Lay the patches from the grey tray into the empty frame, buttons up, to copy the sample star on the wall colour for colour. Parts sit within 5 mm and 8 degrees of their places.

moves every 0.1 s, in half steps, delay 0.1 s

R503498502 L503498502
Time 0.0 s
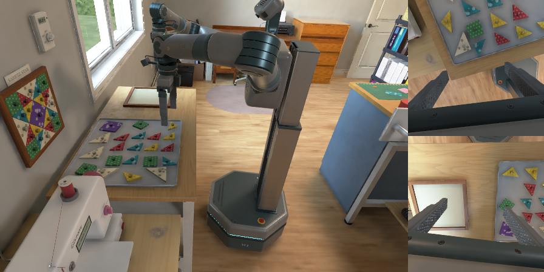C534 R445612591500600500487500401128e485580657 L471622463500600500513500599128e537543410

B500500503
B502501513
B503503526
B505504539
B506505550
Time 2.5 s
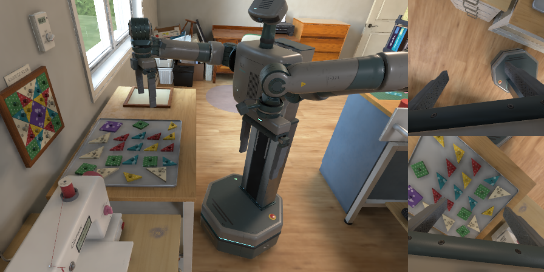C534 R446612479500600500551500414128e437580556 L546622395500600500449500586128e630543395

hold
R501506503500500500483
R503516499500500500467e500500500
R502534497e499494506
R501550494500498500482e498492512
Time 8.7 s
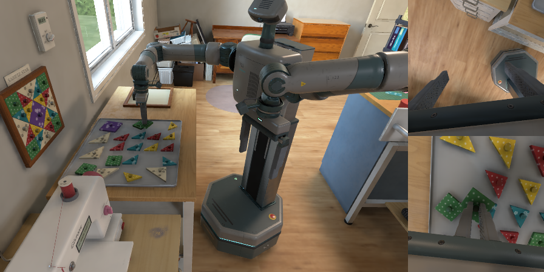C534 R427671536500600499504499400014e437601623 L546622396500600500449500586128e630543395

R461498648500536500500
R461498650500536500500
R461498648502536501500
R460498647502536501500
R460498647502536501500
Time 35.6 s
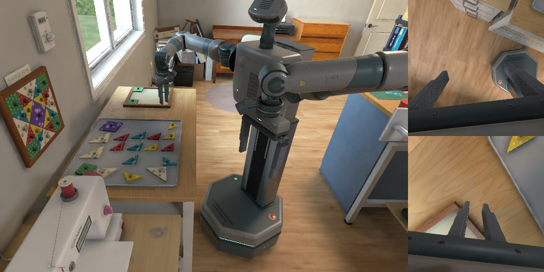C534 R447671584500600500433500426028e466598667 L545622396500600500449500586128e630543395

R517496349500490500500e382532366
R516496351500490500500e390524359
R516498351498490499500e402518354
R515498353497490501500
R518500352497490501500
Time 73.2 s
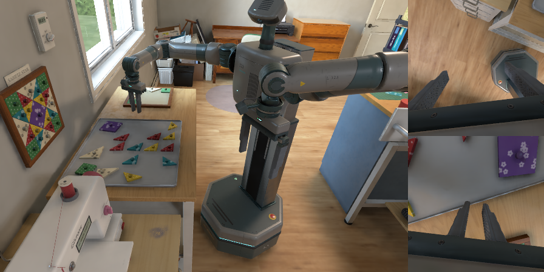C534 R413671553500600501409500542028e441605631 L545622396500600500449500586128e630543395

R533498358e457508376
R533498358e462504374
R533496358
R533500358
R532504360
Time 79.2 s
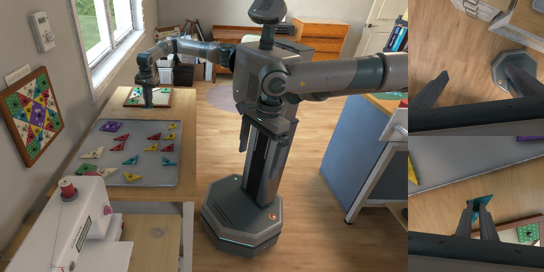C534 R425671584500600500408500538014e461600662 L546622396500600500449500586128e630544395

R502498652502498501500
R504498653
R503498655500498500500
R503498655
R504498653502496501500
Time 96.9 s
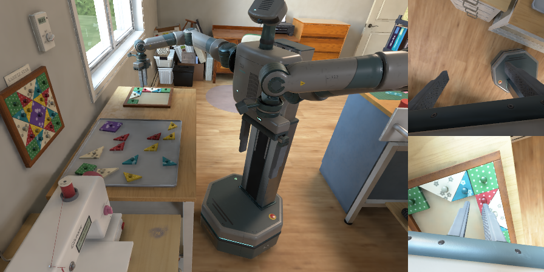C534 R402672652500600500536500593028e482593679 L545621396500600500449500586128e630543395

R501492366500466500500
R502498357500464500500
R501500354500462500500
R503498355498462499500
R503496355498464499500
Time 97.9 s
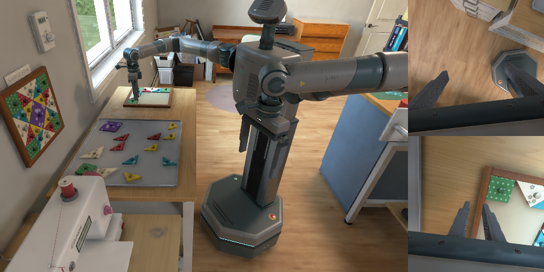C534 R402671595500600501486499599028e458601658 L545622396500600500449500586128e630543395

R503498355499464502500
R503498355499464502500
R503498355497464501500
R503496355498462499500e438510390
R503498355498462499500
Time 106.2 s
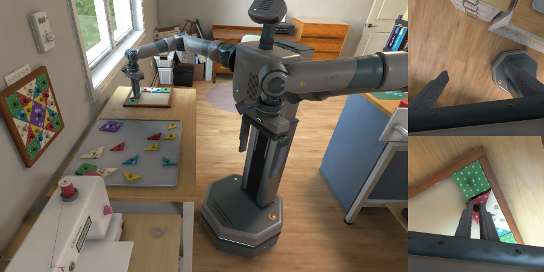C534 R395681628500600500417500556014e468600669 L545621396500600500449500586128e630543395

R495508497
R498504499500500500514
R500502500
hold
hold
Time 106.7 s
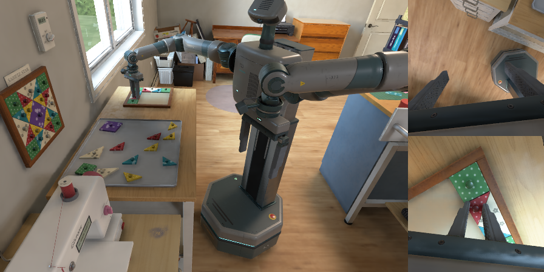C534 R394683628500600500417500556028e467600668 L545621396500600500449500586128e630543395

R503492499
R503484499
R504470497
R505458496502498501500
R510452487502496501500
R519452474500494500500
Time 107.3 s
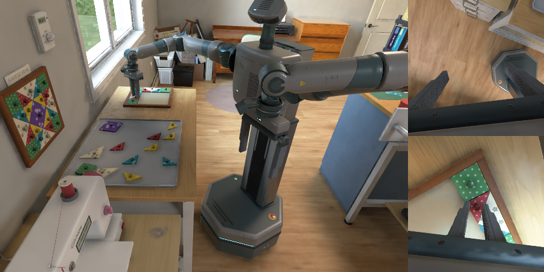C534 R394679627500600500417500555028e468599668 L545621396500600500449500586128e630543395

R533458452500490500500
R548466430500486500500
R562476409500480500500
R574486392500476500500e483498489
R579492382498474499500e477498480
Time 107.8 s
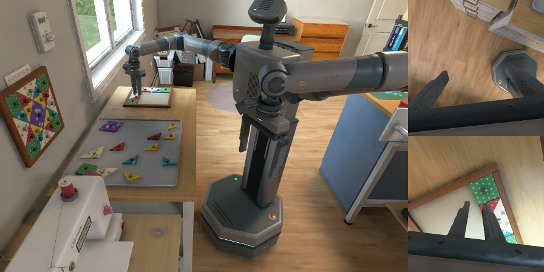C534 R402672615499600501412499548028e468598668 L545621396500600500449500586128e630543395

R582496376499474497500e470504472
R583496375499474497500
R584498373499474497500
R584498373498474499500
R584498373498474499500
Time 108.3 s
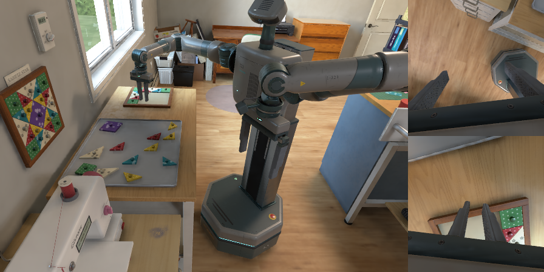C534 R418671590500600501405500531028e461600662 L545622396500600500449500586128e630543395

R584498373498472499500
R583498375500472500500e438516422
R585500376500472500500e435514411
R585500376500474500500
R585500376498474499500
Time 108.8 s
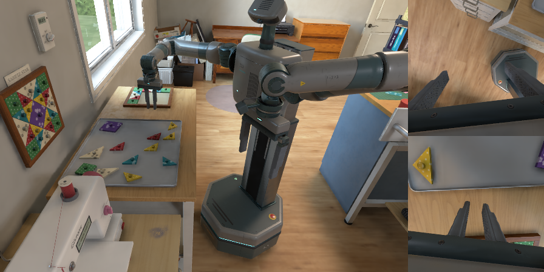C534 R435671565499600501401499512028e449603646 L545622396500600500449500586128e630543395

R585498376499474497500
R584502377499474497500
R585506376498474499500
R582512381498474499500e454524360
R577520390500476500500e462522362
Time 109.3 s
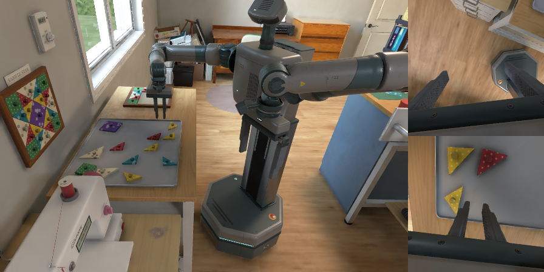C534 R451672540500600500400500494028e437609620 L545622396500600500449500586128e630543395

R567524404500478500500e473524380
R555528421498482499500
R540528440498486499500
R529522459
R518516476
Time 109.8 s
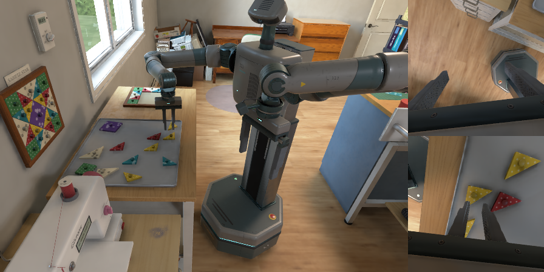C534 R463677522500600501402500481028e434613600 L546622396500600500449500586128e630543395

hold
hold
R502500501500498500500
R501498503
hold
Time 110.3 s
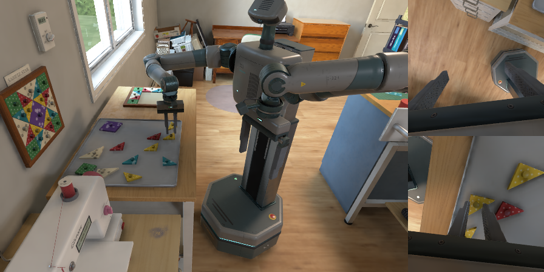C534 R465679520500600501402500480028e434614598 L546622396500600500449500586128e630543395

hold
R499510502
R500520500
R500528500
R500526500
R499518502
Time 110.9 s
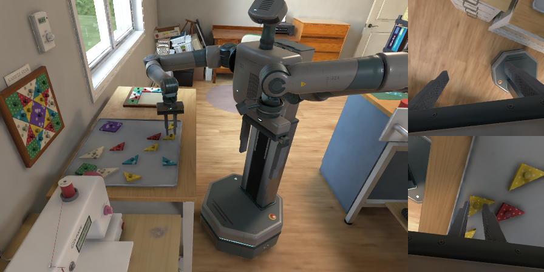C534 R464682520500600501402500479028e434617598 L546622396500600500449500586128e630543395

R502510501
hold
hold
hold
R501498503498500499479
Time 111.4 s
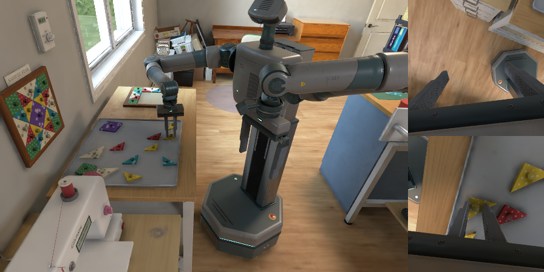C534 R464684519500600501402500479028e434617598 L546622396500600500449500586128e630543395

hold
hold
hold
R499494502
R500484500
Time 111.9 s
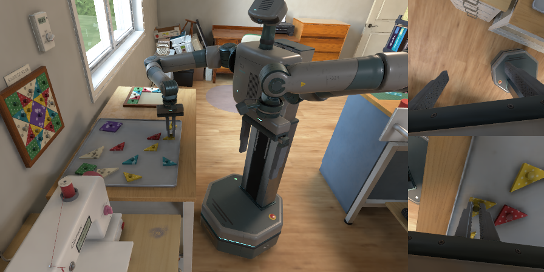C534 R464684520500600500402500479014e434617599 L546622396500600500449500586128e630543395

R499468502
R501454503499502502500
R497446510500506500500
R495446518502512501500
R490454531502520501500
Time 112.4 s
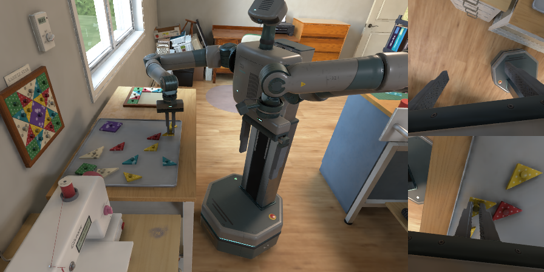C534 R464676520500600500402500482014e433613599 L546622396500600500449500586128e630543395

R483464543500528500500
R478476556500536500500
R473486565500544500500
R469492572500548500500e516486582
R468496574500550500500e520486584
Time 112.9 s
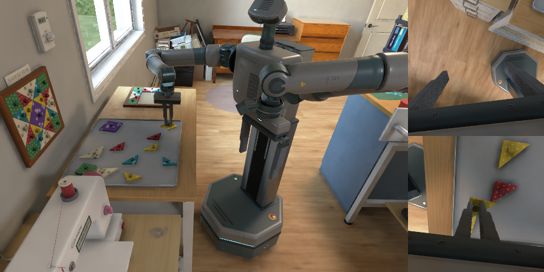C534 R459671530500600500400500507014e435610611 L546622396500600500449500586128e630543395

R466498575500550500500
R466498573500550500500
R466500573500550500500
R468500574502550501500
R467500576502550501500
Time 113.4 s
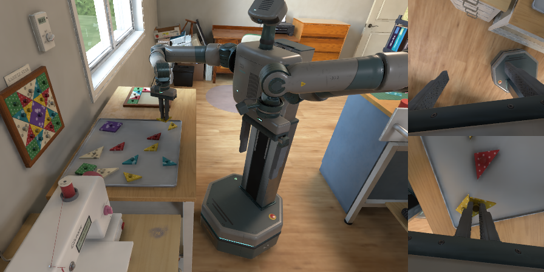C534 R452671545500600500409500541014e440608629 L546622396500600500449500586128e630543395

R468498574502550501500
R468498574500550500500
R470498575500552500500
R470498575500552500500
R470498575500552500500
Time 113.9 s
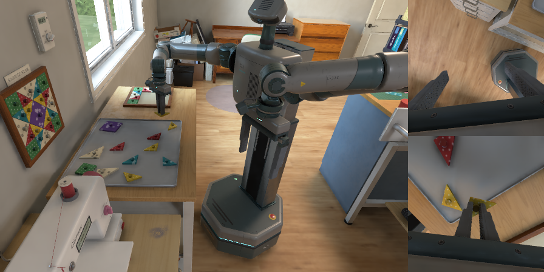C534 R446671560500600500429500570014e448606644 L546622396500600500449500586128e630543395

R469498572500550500500
R469498572502550501500
R469498572502550501500
R468498574502550501500
R468498574499550502500
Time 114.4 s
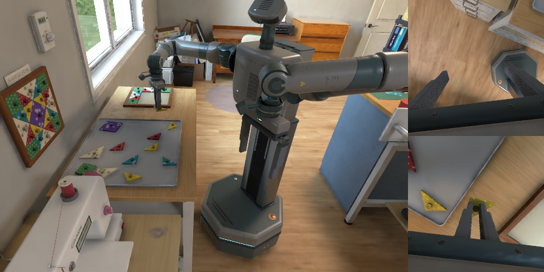C534 R439671574501600501457500590014e457603657 L545622396500600500449500586128e630543395

R468498574499550502500
R468498574499550502500
R470498575500550500500
R470498575502550501500
R468498574502552501500
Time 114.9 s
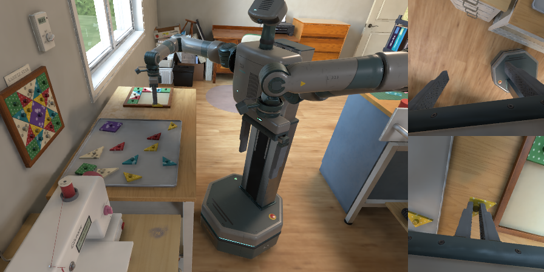C534 R432671589500600500491500600014e466600667 L546622396500600500449500586128e630543395

R468498574502552501500
R468498574500550500500
R468498574500550500500
R469498572500550500500
R469498572501550503500
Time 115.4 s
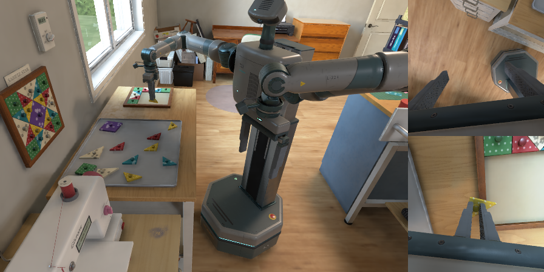C534 R426671603501600500527500596014e473597673 L545622396500600500449500586128e630543395

R469498572501550503500
R469498572501550503500
R467498571500552500500
R467498571500552500500
R466498573500550500500
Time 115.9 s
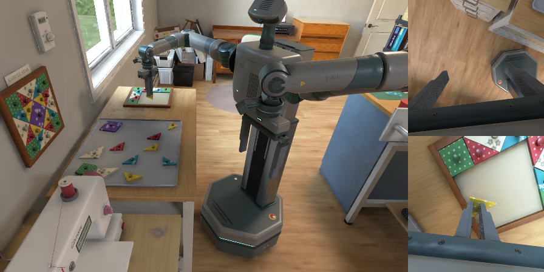C534 R419671617500600500559500581014e479594677 L545622396500600500449500586128e630543395

R468498574502550501500
R468498574502550501500
R469498572502550501500
R469498572500550500500
R469498572499550502500
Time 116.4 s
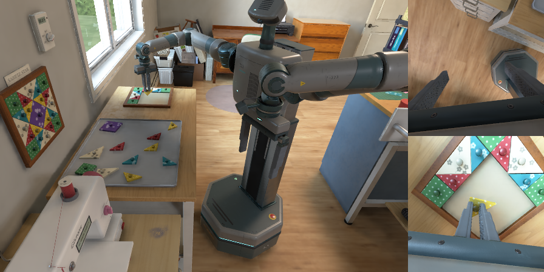C534 R412671632501600500583500556014e482593679 L545621396500600500449500586128e630543395

R469502572501552503500
R470506570502550501500
R473512565502546501500
R476516555502540501500
R481518547502532501500
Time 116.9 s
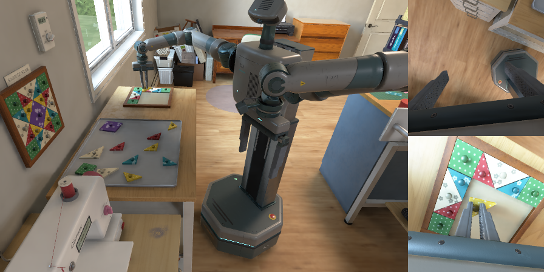C534 R406673645500600500597500526014e483592679 L545621396500600500449500586128e630543395

R487518536502524501500
R491514525500516500500
R497508514500510500500
R499502506
hold
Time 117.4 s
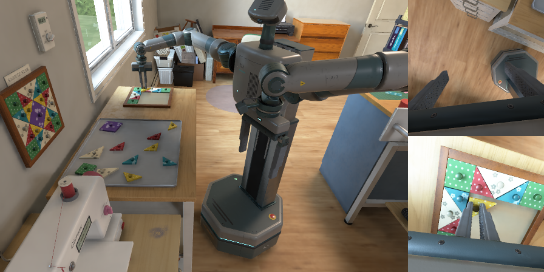C534 R403676651501600500599499514014e482593679 L545621396500600500449500586128e630543395

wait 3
R501498498
R502498497
hold
hold
R503496499
hold
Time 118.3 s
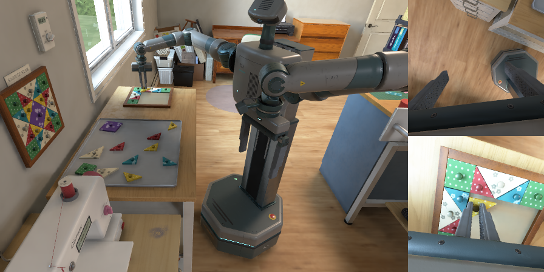C534 R403676650500600500599500513014e482593679 L545621396500600500449500586128e630543395

hold
R502508501
R503520504
R503528504
R503530504
R500524504499502502500
R497518505
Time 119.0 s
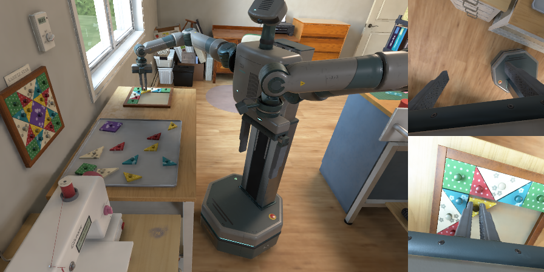C534 R403680651500600500599500513014e481594679 L545621396500600500449500586128e630543395

R498510503
R499506502500500500514
hold
hold
hold
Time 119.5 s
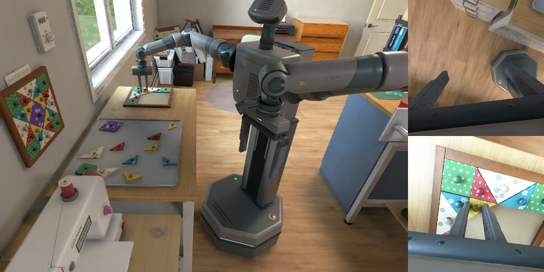C534 R403683651500600500599500513028e481594678 L545621396500600500449500586128e630543395

hold
R502490501
R503480499
R501464498
R500454491
R496450477500498500500
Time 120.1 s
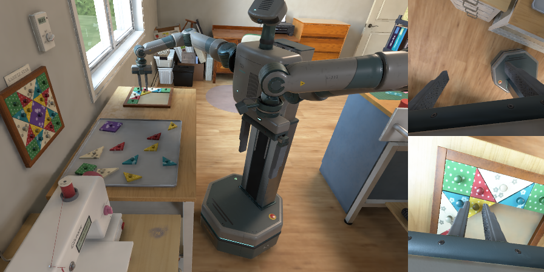C534 R403679651500600500599500513028e481593679 L545621396500600500449500586128e630543395

R488454459
R481464432500494500500
R473472409500492500500
R465484385500490500500
R461490369500490500500
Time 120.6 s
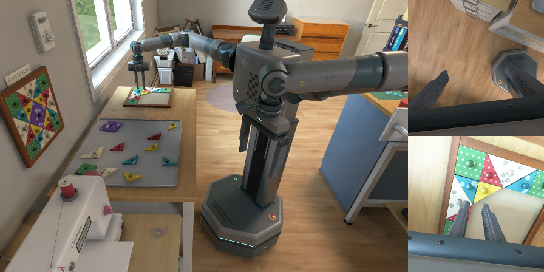C534 R398672638500600500599500517028e475596674 L545621396500600500449500586128e630543395

R458496360500490500500
R455498358500490500500
R455498358500490500500
R455498358500490500500e415530405
R456496357499490502500e417526399
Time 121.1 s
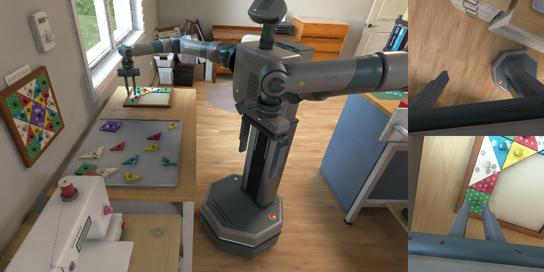C534 R389672610501600500597499524028e458604659 L545622396500600500449500586128e630543395

R454496356499490502500e423520396
R456498357499490502500
R455502358502490501500
R457506367502490501500
R463510377500490500500
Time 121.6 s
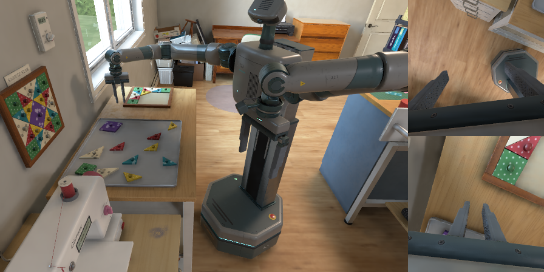C534 R380672581501600500595499530028e444608637 L545622396500600500449500586128e630543395

R469512398499492502500
R477512418499494502500
R483510445
R488506464499496502500
R495504481
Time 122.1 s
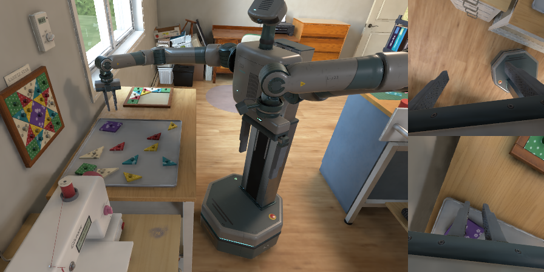C534 R375675565501600500594499534028e438610622 L545622396500600500449500586128e630543395

hold
hold
hold
hold
B501503502
B505511507
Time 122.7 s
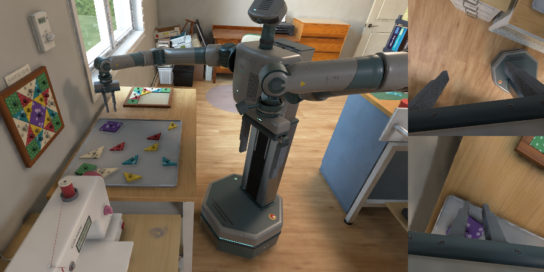C534 R374675563500600500594500535028e438610620 L546621396500600500448500586128e631543395

B510524515
B515537523
B518548529
B521555534
B523560537
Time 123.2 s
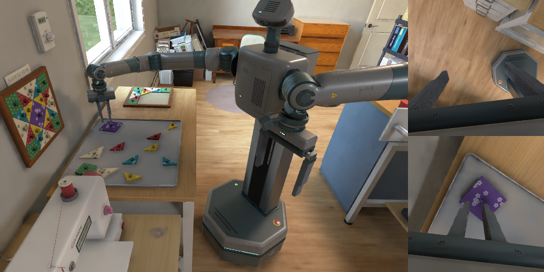C534 R377675525501600500590500543028e436610587 L562622372500600500441500581128e647544379

B523562538
B522561537
B521556535
B519548531
B515538525
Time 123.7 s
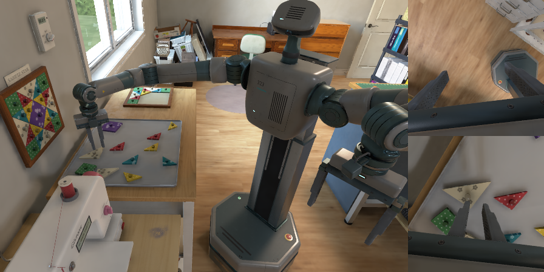C534 R389675468500600500584500554028e438610538 L591622339500600501432499573128e674543358

B510527517
B506514509
hold
hold
hold
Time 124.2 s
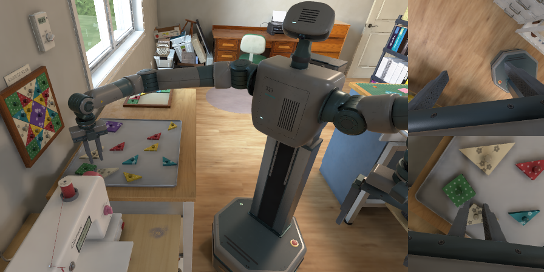C534 R392675455501600500582500557028e439610525 L598621333500600500429500571128e681543353

hold
hold
R504496497
hold
hold
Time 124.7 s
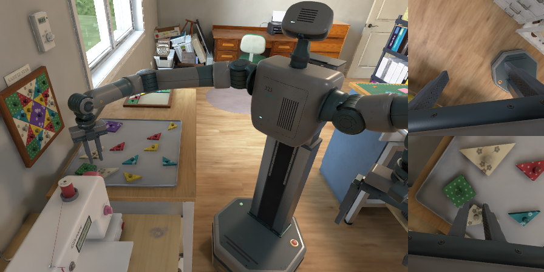C534 R392675454501600500582500557028e439610525 L599622333500600500429500571128e681543353

hold
hold
hold
R489498499
R475498495
R456498489
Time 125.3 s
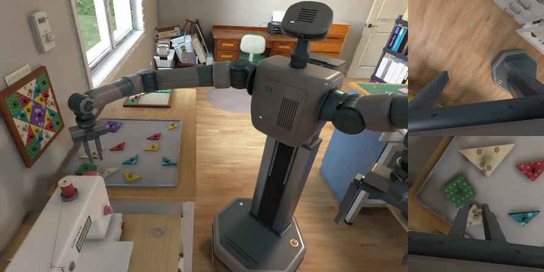C534 R391675454501600500582500557028e439610524 L598622333500600500429500571128e681543353

R442498486
R441498488
R450498491
R469496494
hold
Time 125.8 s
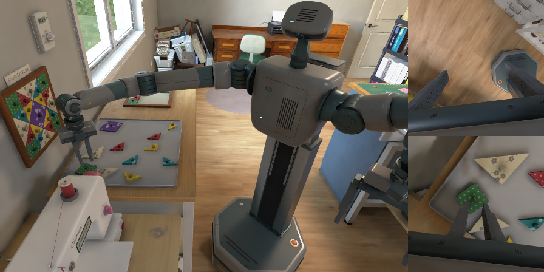C534 R381675452501600500582499557028e439609513 L598622333500600500429500571128e681543353

hold
hold
hold
R501500503
hold
R500502504
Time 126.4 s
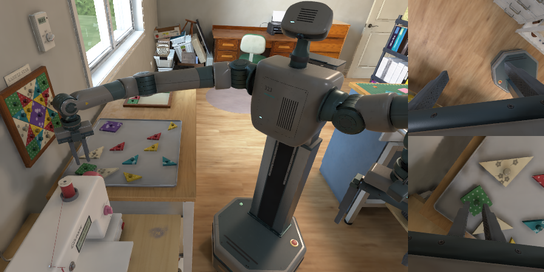C534 R379675451501600500582500557028e439609512 L598622333500600500429500571128e681543353

hold
hold
hold
hold
R506516501
R508534502
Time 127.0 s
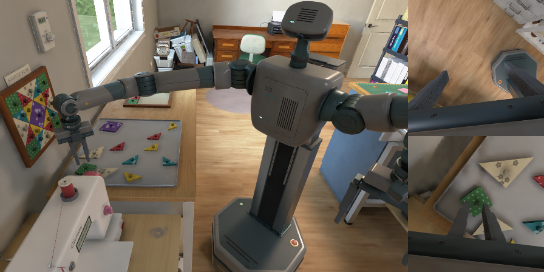C534 R379676452501600500582500557028e439609512 L598622333500600500429500571128e681543353

R506546501
R503542502
R503530499
R503518502
hold
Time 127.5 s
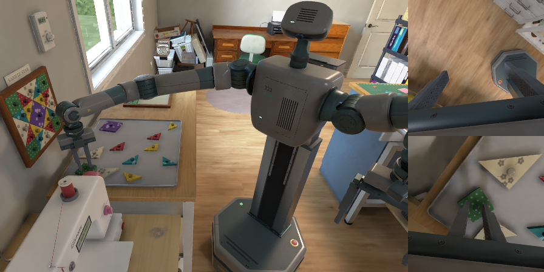C534 R380684452501600500582500557028e440613512 L598622333500600500429500571128e681543353

R502500501
hold
R502498501500500500479
hold
hold
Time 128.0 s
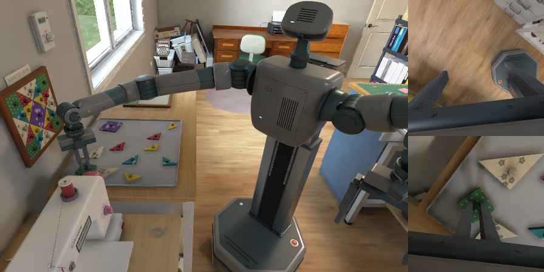C534 R380684452501600500582500557014e440613512 L598622333500600500429500571128e681543353

hold
R502496501
R502488501
R502476501
R503460504
R504448509
R510446524
